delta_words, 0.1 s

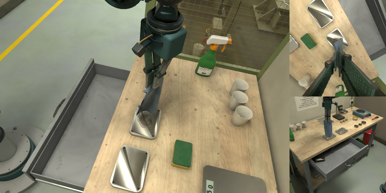R 78 486 460, 2 100 0, -67 1 74, 3. Camera 870, 7 78 63, 100 -9 0

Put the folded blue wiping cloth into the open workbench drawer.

R left 53 up 2 near 14 cw 13 tipleft 1 close 3
